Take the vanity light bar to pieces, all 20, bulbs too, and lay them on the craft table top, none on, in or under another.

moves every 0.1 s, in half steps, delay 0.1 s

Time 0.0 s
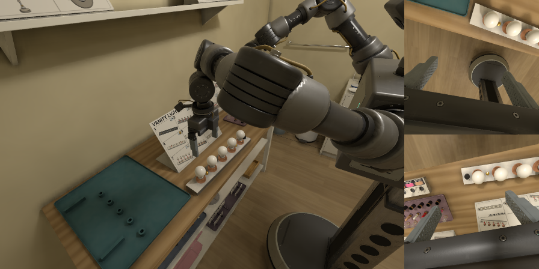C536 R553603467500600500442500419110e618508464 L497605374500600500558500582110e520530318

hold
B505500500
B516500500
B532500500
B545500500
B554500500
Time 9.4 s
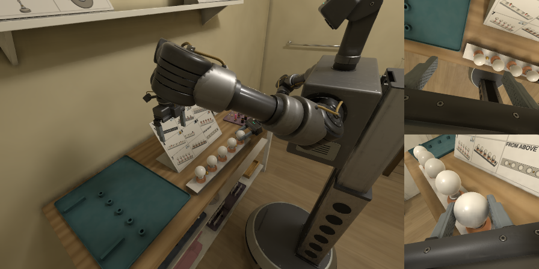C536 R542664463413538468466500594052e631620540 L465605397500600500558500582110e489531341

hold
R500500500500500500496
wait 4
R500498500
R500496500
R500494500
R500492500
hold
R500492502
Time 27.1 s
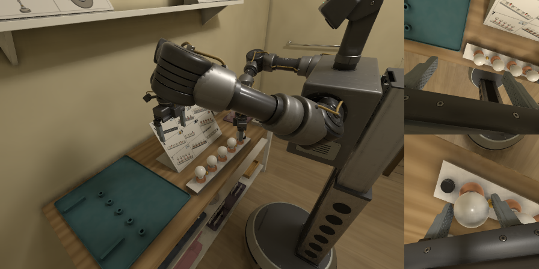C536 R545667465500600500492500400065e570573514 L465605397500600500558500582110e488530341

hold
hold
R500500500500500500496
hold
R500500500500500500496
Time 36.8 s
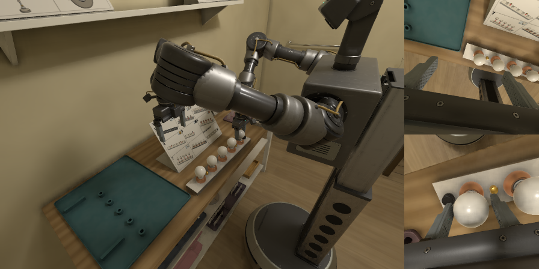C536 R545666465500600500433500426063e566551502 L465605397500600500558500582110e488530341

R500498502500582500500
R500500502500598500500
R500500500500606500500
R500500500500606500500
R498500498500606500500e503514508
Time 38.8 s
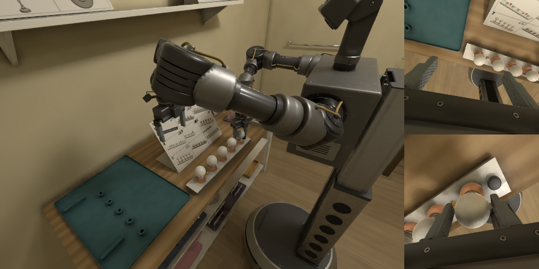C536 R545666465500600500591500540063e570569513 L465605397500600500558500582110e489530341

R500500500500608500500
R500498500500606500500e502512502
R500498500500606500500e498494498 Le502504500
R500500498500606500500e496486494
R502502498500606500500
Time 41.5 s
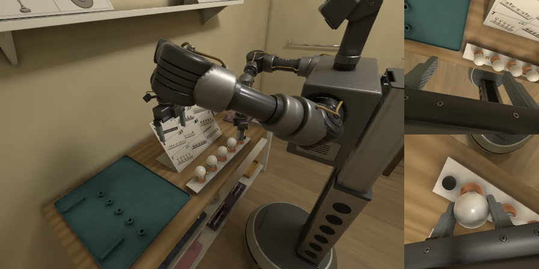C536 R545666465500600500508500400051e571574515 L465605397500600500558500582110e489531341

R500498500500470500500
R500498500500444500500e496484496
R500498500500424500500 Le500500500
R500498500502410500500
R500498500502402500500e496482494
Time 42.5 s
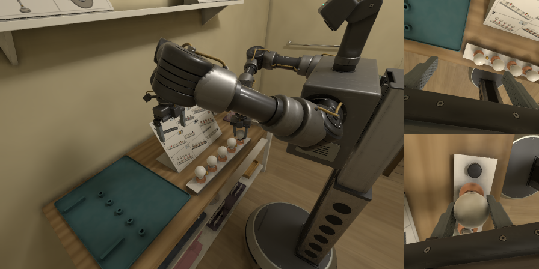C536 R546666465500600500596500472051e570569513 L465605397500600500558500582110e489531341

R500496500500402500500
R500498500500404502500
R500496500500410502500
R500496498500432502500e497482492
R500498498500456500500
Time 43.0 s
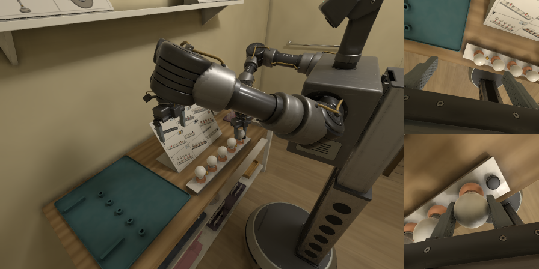C536 R546666465500600500584500554051e569564512 L465605397500600500558500582110e488530341

R498498498500476500500
hold
hold
hold
R500498500500488502500
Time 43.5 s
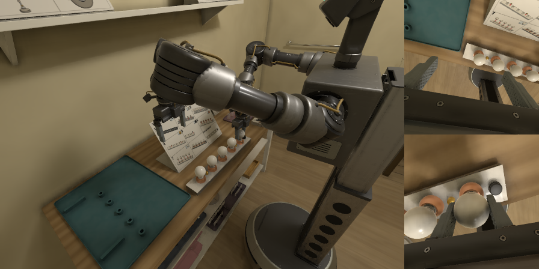C536 R546666465501600500571499571051e568562510 L465605397500600500558500582110e488530341

R500498500500470502500
R500498500500444502500
R500496498500424500500
R500496498500410500500
R500498498498404500500e499478492
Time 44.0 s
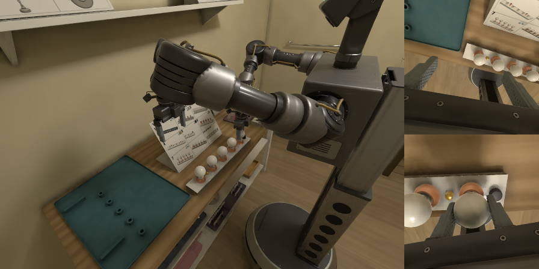C536 R546666465500600501542499591051e568561510 L465605397500600500558500582110e488530341

R500498498498402500500
R502498498498400500500
R502498498500404500500
R502498498498412500500
R502498500498432500500
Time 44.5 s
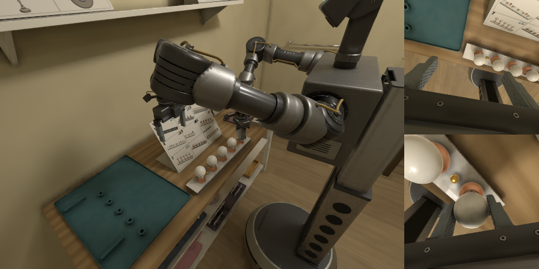C536 R546666465500600501459499591051e567557507 L465605397500600500558500582110e488530341

R500498500498454500500
R500498500500478500500
R500498498500492500500
Re498492496
hold
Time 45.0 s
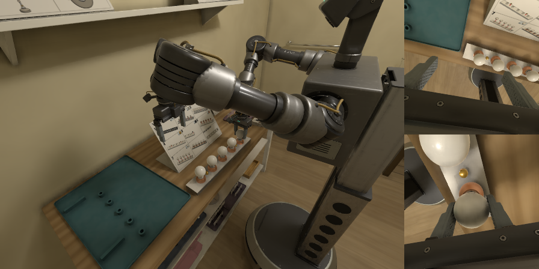C536 R546666465500600500430499571051e567556507 L465605397500600500558500582110e488530341

hold
hold
R502498500500488500500
R502498500500474500500
R502498500500452498500
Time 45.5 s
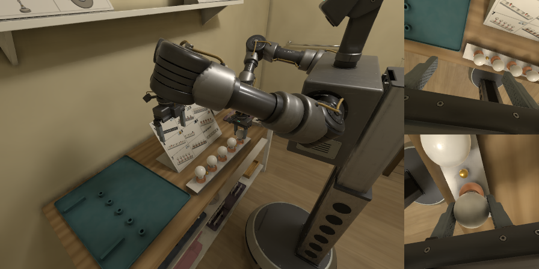C536 R545666465499600500428499569051e567555506 L465605397500600500558500582110e488530341

R500498500500434498500
R500498500500422500500
R500496500500418500500
R500496500500416500500e502500502
R500496498500414500500
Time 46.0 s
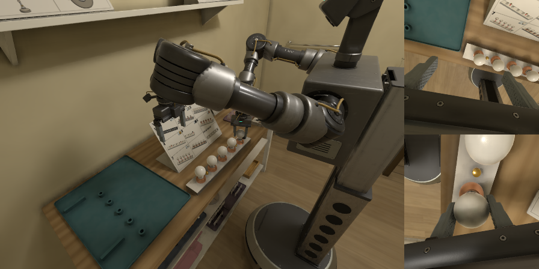C536 R545666465500600500402500520051e566553504 L465605397500600500558500582110e488530341

R500498498500414500500
R500498500500414500500
R502498500500418500500
R502498500500424500500
R502498500500442500500
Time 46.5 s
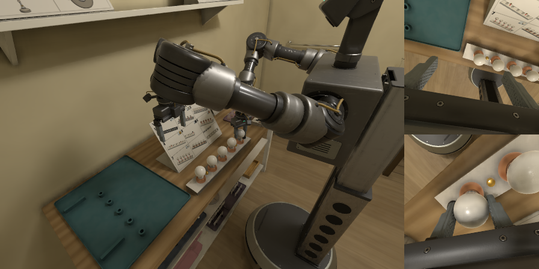C536 R545665465500600500415500448051e566551503 L465605397500600500558500582110e488530341

R502498500500460500500
R502498500500480500500
hold
hold
R500498500
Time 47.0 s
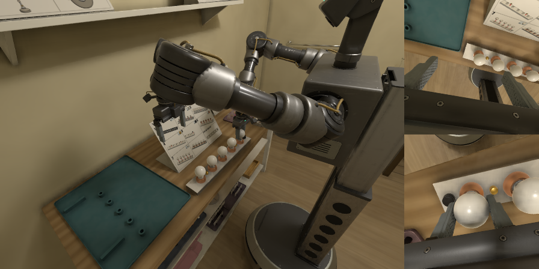C536 R546665465500600500435500424051e566550503 L465605397500600500558500582110e488530341

hold
R500500500
R500502500
hold
R500500500
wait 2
R500500500500500500514
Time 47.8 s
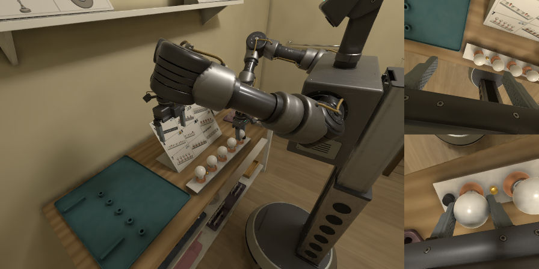C536 R546666465500600500435500424051e566551503 L465605397500600500558500582110e488530341

R500500500500500500512
R500498500
hold
hold
hold
R500500500500514500500
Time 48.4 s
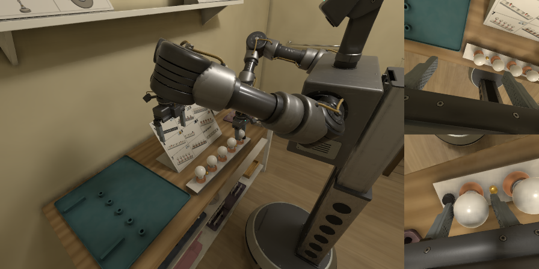C536 R545666465500600500435500424063e566551503 L465605397500600500558500582110e488530341

R500500502500532500500
R500500502500560500500
R502500502500584500500e501510508
R500500500500598500500
R500500500500604500500
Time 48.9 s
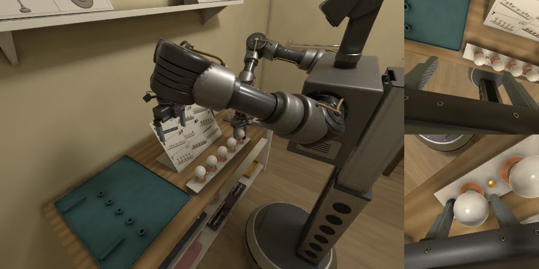C536 R545666466500600500411500454063e566552504 L465605397500600500558500582110e488530341

R500500498500608500500
R500500500500608500500
R498500500500608500500e503516508
R500502500500608500500
R502500500500608500500
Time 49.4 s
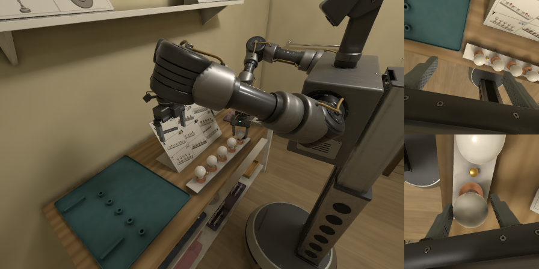C536 R545666465500600500410500544063e567557507 L465605397500600500558500582110e488530341

R502500498500606500500
R500500498500608500500e502514506
R500500498500606500500
R500498500500606500500
R500500500500606500500
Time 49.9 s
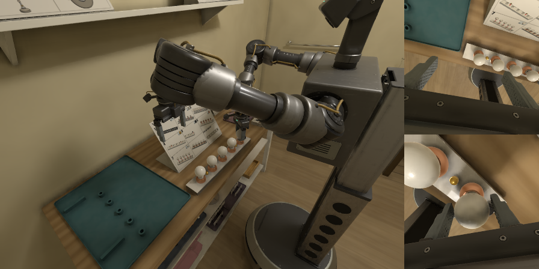C536 R545666465500600500483500599063e568561510 L465605397500600500558500582110e488530341

R500500502500608500500
R500500500500608500500e502516506
R500500502500608500500
R500500500500608500500
R500502500500608500500
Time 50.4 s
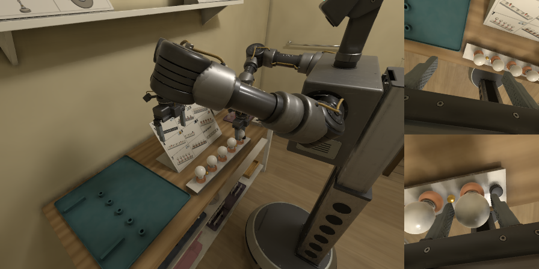C536 R545666465500600500570501572063e569566512 L465605397500600500558500582110e488530341

R500500500500608500500e502514504
R502500500500606500500
R502500500500608500500
R502502498500608500500
R500498500500606500500e498496498
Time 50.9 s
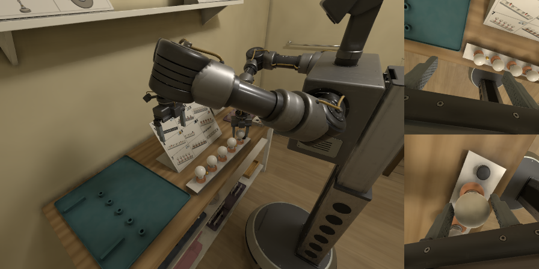C536 R545666465500600500599500484063e570571514 L465605397500600500558500582110e488529341

R500498500500606500500e496484494 Le504506500
R498498500500606500500
R502502498498604500500e502512504
R500496500498596500500 Le506500502
R502502500500574500500
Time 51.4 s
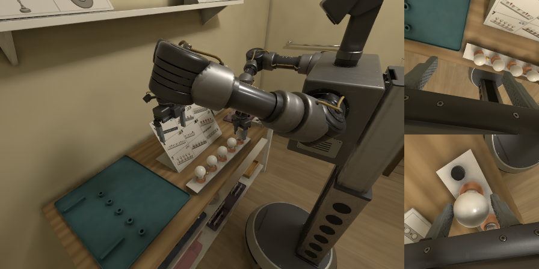C536 R545666465500600500546500411063e570571514 L465605397500600500558500582110e487529340

R502502500500548500500
R498496500500524500500
hold
R502500500500502500500
hold
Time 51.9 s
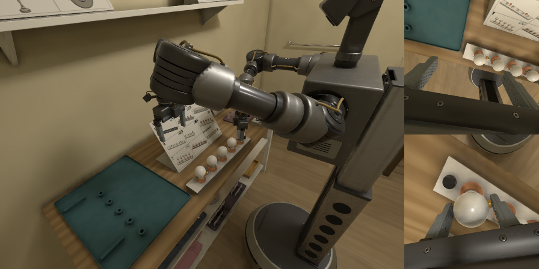C536 R545666465500600500508500400063e571573515 L465605397500600500558500582110e488530341

hold
R500500500500500500496
hold
hold
R500500500500500500496
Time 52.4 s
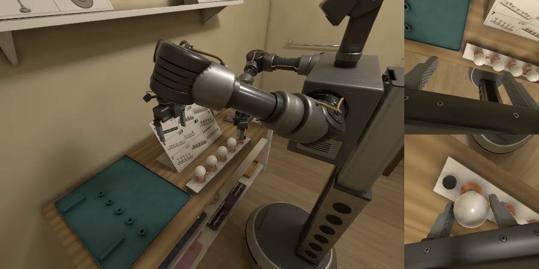C536 R545666465500600500508500400059e571573515 L465605397500600500558500582110e488530341

hold
R500498500500500500496
hold
R500500500500498500496
hold
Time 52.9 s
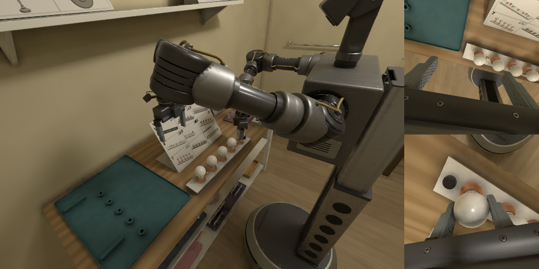C536 R545666465500600500508500400052e571573515 L465605397500600500558500582110e488530341

R500500500500500500496
hold
hold
R502498500500488500500
R502498500500472500500e498488498
R500498500500446500500
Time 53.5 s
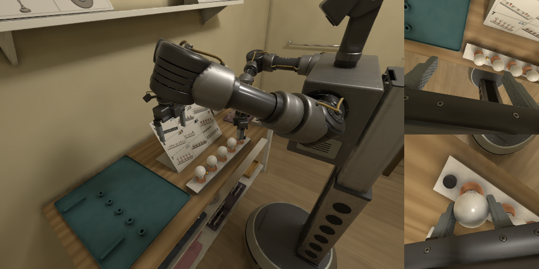C536 R545666465500600500514500401051e571573515 L465605397500600500558500582110e488530341

R500498500500426500500
R500498500500414500500
R500498500500408500500
R500498502502408500500e496478494
R502496502502406502500
